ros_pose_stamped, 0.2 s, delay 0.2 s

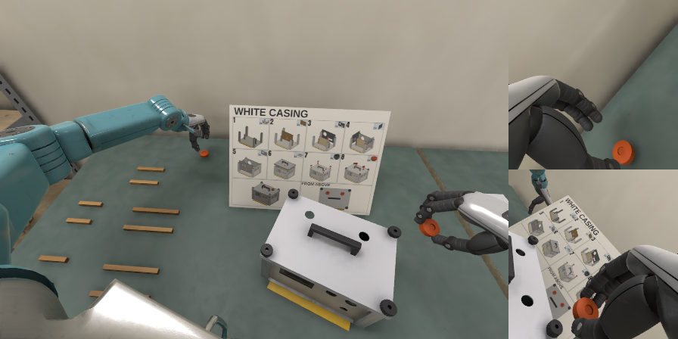R 414 -174 1088, 26 27 -93, 63 68 37, 22, tips 15 28 124, 24 65 126, 6 66 125. L 599 444 929, 7 1 -100, -99 -15 -7, 48, tips 15 -16 124, 24 -78 125, 7 -79 126. Base. Head 23 47. Camera 117 32 1441, 62 27 -73, 40 -92 0
right_pose: {position: {x: 0.4136, y: -0.1739, z: 1.0884}, orientation: {x: 0.360, y: 0.913, z: 0.177, w: 0.072}}
right_gripper: {position: 0.0224}
right_thumb: {thumb_x: 0.0151, thumb_y: 0.0279, thumb_z: 0.1240}
right_index: {index_x: 0.0236, index_y: 0.0648, index_z: 0.1257}
right_middle: {middle_x: 0.0057, middle_y: 0.0657, middle_z: 0.1249}
left_pose: {position: {x: 0.5994, y: 0.4435, z: 0.9291}, orientation: {x: -0.759, y: 0.650, z: -0.023, w: 0.026}}
left_gripper: {position: 0.0476}
left_thumb: {thumb_x: 0.0153, thumb_y: -0.0157, thumb_z: 0.1242}
left_index: {index_x: 0.0240, index_y: -0.0782, index_z: 0.1255}
left_middle: {middle_x: 0.0067, middle_y: -0.0785, middle_z: 0.1257}
base: {forward: 0.0000, left: 0.0000, turn_left: 0.000}
head: {pan: 0.409, tilt: 0.824}

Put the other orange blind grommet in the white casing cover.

right_pose: {position: {x: 0.4135, y: -0.1738, z: 1.0884}, orientation: {x: 0.360, y: 0.913, z: 0.177, w: 0.072}}
right_gripper: {position: 0.0078}
right_thumb: {thumb_x: 0.0171, thumb_y: 0.0449, thumb_z: 0.1190}
right_index: {index_x: 0.0226, index_y: 0.0548, index_z: 0.1227}
right_middle: {middle_x: 0.0060, middle_y: 0.0582, middle_z: 0.1216}
left_pose: {position: {x: 0.6090, y: 0.4488, z: 0.9115}, orientation: {x: -0.761, y: 0.649, z: 0.001, w: 0.000}}
left_gripper: {position: 0.0478}
left_thumb: {thumb_x: 0.0154, thumb_y: -0.0160, thumb_z: 0.1243}
left_index: {index_x: 0.0240, index_y: -0.0779, index_z: 0.1255}
left_middle: {middle_x: 0.0067, middle_y: -0.0781, middle_z: 0.1256}
base: {forward: -0.0001, left: -0.0002, turn_left: 0.000}
